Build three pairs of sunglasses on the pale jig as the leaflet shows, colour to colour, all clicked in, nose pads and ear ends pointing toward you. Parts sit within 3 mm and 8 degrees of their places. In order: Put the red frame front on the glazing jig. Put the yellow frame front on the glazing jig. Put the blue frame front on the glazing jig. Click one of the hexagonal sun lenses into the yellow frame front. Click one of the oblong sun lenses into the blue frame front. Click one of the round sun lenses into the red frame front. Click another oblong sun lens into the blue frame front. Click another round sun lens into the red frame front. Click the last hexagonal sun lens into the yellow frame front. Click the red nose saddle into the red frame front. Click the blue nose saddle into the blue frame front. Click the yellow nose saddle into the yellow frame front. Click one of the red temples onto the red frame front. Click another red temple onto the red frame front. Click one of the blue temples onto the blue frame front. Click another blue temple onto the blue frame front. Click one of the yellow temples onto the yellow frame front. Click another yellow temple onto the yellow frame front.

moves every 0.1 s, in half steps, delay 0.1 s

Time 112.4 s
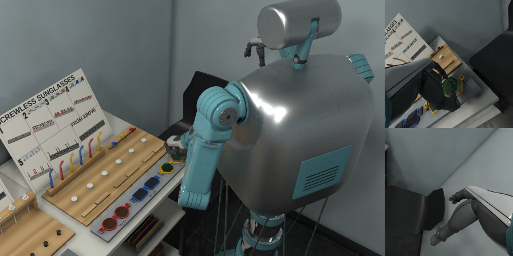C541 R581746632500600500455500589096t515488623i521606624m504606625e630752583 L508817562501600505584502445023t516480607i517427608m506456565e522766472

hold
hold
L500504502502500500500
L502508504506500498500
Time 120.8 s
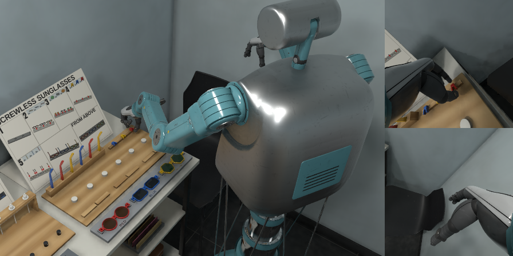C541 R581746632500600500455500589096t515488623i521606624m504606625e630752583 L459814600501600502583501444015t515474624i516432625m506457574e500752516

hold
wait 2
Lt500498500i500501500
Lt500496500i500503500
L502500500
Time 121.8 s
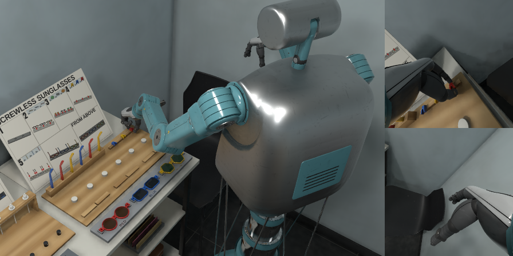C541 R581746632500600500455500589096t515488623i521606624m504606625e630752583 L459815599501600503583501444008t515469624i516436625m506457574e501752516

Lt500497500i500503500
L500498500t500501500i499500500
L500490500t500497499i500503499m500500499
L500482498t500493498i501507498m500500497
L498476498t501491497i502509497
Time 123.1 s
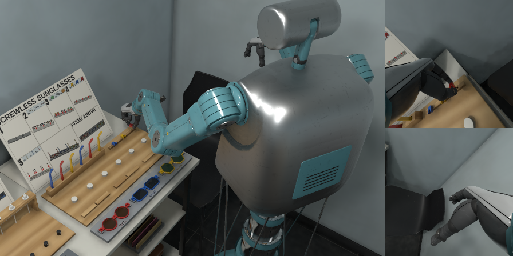C541 R581746632500600500455500589096t515488623i521606624m504606625e630752583 L459810599501600503583501444004t516467624i516438625m506456567e500753514

L499500422m500500497
L498500400e484522397
L497502390e483514387
L497502388m500499499
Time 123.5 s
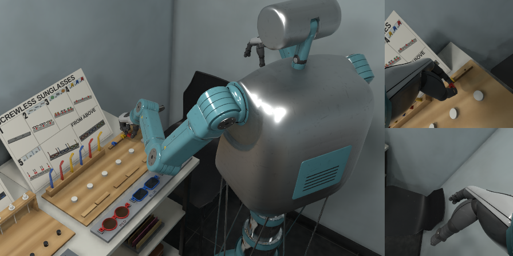C541 R581746632500600500455500589096t515488623i521606624m504606625e630752583 L459809584501600503583501444004t515467624i516439625m507456564e498757498

L499500388
L497500388
L497500388
L497500388
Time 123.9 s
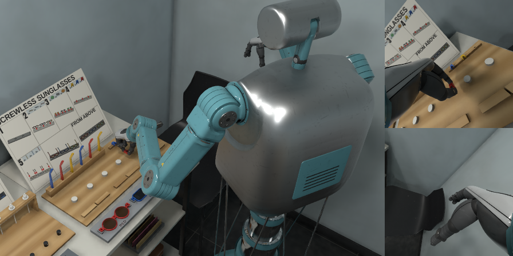C541 R581746632500600500455500589096t515488623i521606624m504606625e630752583 L459809557501600504583502444005t515467624i516439625m507455563e496757473

L497500388e499462394
L497502388500498502500e504454398
L497502388
L497500388
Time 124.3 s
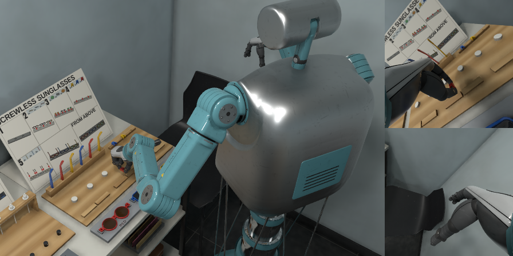C541 R581746632500600500455500589096t515488623i521606624m504606625e630752583 L458809536500600504583502445005t515467624i516439625m507455563e497750450

L497500388
L499500388
L497502388
L497502390
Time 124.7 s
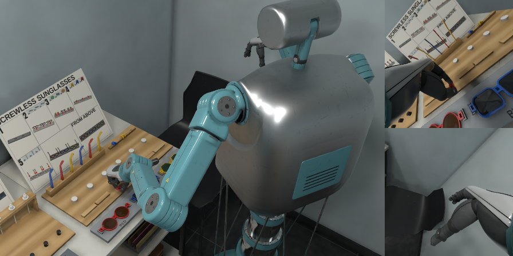C541 R581746632500600500455500589096t515488623i521606624m504606625e630752583 L458809512500600504583502445005t515467624i516439625m507455563e501737431

L498502396
L498504408
L500514438500500502500
L500520466
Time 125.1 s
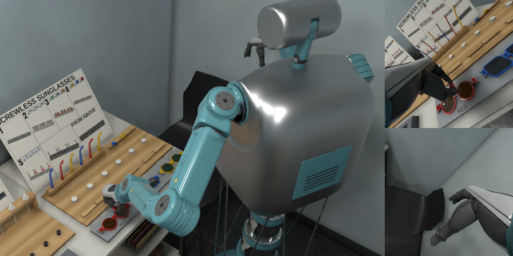C541 R581746632500600500455500589096t515488623i521606624m504606625e630752583 L457810489500600504583502445005t515467624i516439625m507455563e508725420

L499514486498500500500
hold
hold
hold
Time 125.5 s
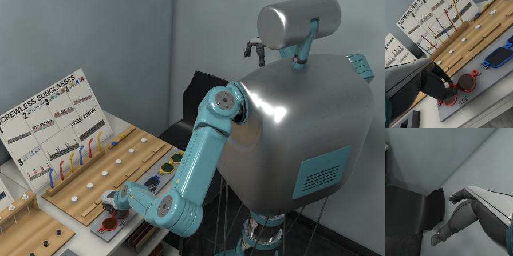C541 R581746632500600500455500589096t515488623i521606624m504606625e630752583 L457812486499600503583502445005t515467624i516439625m507455563e510725419

L502506504
L504510506500502500500
L502512504
L500512500
L500512498
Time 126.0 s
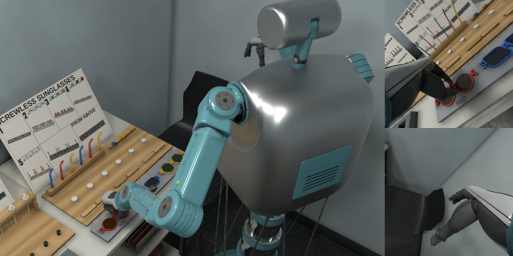C541 R581746632500600500455500589096t515488623i521606624m504606625e630752583 L458814487499600503583502444005t515467624i516439625m507455563e510726419

L500510500
L500506500500502500500
hold
hold
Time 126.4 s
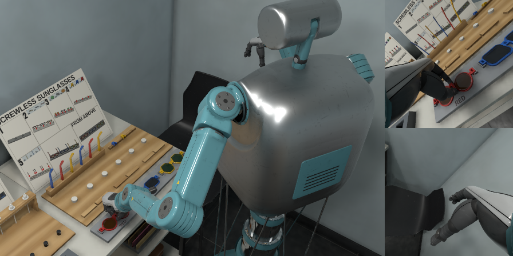C541 R581746632500600500455500589096t515488623i521606624m504606625e630752583 L458815486499600503582503443005t515467624i516439625m507455563e510727420

Lt500493498i501505499
Lt500498499i500502499
Lt500501500i500499500
L500502500t500501500i500499500
